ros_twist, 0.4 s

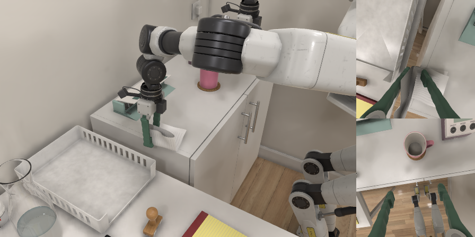R 510 46 983, 0 0 -100, 0 -100 0, 124. L 641 455 818, -1 9 -100, 15 -98 -9, 30. Camera 170 1058 1469, 42 -68 -60, -85 -52 0

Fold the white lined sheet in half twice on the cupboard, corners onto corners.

right_twist: {linear: {x: 0.000, y: 0.001, z: 0.000}, angular: {x: 0.00, y: 0.00, z: 0.00}}
right_gripper: {position: 0.124}
left_twist: {linear: {x: -0.001, y: 0.002, z: -0.005}, angular: {x: -0.14, y: -0.03, z: 0.00}}
left_gripper: {position: 0.031}
